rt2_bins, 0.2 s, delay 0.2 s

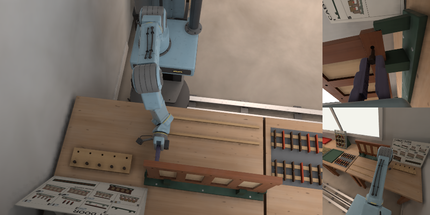R 652 95 76, 100 1 -1, -1 -1 -100, 11. Base. Camera 940 180 1287, -40 -8 -91, -14 99 -2

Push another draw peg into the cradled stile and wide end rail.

0 134 128 129 129 128 129 254 128 128 128
